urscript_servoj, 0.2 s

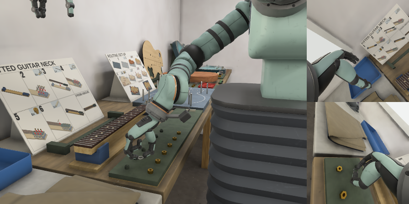R joints 57 -4 -87 78 40 -74 89, 317 202 24, 0 0 -100, 77 64 0, 6, tips 15 25 91, 16 49 92, 5 38 54. L joints 77 75 -54 110 101 -95 82, 501 256 389, 0 0 -100, -100 0 0, 70, tips 12 2 105, 18 -80 105, 3 -81 105. Torso joints 385. Base. Camera 77 774 329, 32 -92 -24, -94 -33 0
servoj([0.9963, -0.0666, -1.5199, 1.3666, 0.6907, -1.2846, 1.5498]) # right
rq_move(237) # right
set_thumb([0.015, 0.025, 0.091]) # right
set_index([0.016, 0.049, 0.092]) # right
set_middle([0.005, 0.038, 0.054]) # right
servoj([1.3474, 1.3130, -0.9391, 1.9211, 1.7672, -1.6531, 1.4318]) # left
rq_move(34) # left
set_thumb([0.012, 0.002, 0.105]) # left
set_index([0.018, -0.080, 0.105]) # left
set_middle([0.003, -0.081, 0.105]) # left
set_torso([0.385])
set_base([0.000, 0.000, 0.0000])

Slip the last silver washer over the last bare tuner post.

servoj([0.9838, -0.0246, -1.5174, 1.4217, 0.6880, -1.3072, 1.5638]) # right
rq_move(255) # right
set_thumb([0.015, 0.030, 0.089]) # right
set_index([0.016, 0.045, 0.090]) # right
set_index([0.017, -0.080, 0.105]) # left
set_base([0.000, 0.000, -0.0001])
